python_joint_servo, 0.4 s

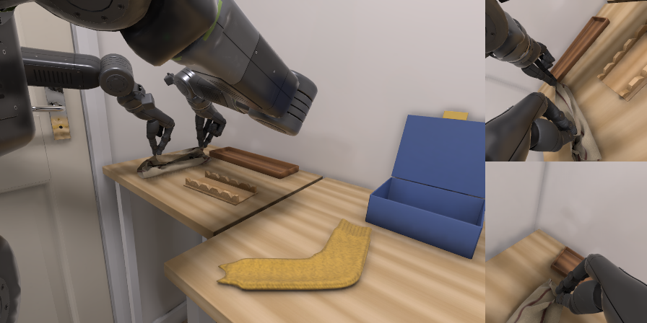R joints 53 48 -51 89 31 -78 84, 590 -354 75, 18 17 -97, 68 -73 0, 0, tips 16 38 126, 24 48 125, 8 49 127, -10 43 56, -22 42 51. L joints 78 -12 -91 65 49 -57 27, 498 -223 75, 20 13 -97, -57 82 0, 0, tips 14 -41 125, 23 -45 124, 7 -48 126, -10 -43 56, -22 -41 51. Torso joints 328. Base. Camera -242 -285 273, 93 -22 -30, -22 -97 3
right.servo_j([0.918, 0.835, -0.895, 1.551, 0.536, -1.354, 1.474])
right.gripper.move(0.000)
right.move_thumb(0.016, 0.038, 0.126)
right.move_index(0.024, 0.048, 0.125)
right.move_middle(0.008, 0.049, 0.127)
right.move_ring(-0.010, 0.043, 0.056)
right.move_little(-0.022, 0.042, 0.051)
left.servo_j([1.355, -0.206, -1.589, 1.126, 0.852, -0.993, 0.466])
left.gripper.move(0.000)
left.move_thumb(0.014, -0.041, 0.125)
left.move_index(0.023, -0.045, 0.124)
left.move_middle(0.007, -0.048, 0.126)
left.move_ring(-0.010, -0.043, 0.056)
left.move_little(-0.022, -0.041, 0.051)
torso.move(0.328)
base.move(0.000, 0.000, 0.000)

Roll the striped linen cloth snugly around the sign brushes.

right.servo_j([0.907, 0.848, -0.892, 1.563, 0.538, -1.346, 1.479])
right.move_thumb(0.017, 0.058, 0.119)
right.move_index(0.022, 0.041, 0.122)
right.move_middle(0.006, 0.040, 0.122)
right.move_little(-0.021, 0.041, 0.051)
left.servo_j([1.353, -0.212, -1.596, 1.127, 0.843, -0.994, 0.479])
left.move_thumb(0.016, -0.059, 0.119)
left.move_index(0.021, -0.040, 0.122)
left.move_middle(0.006, -0.040, 0.121)
left.move_little(-0.021, -0.041, 0.051)
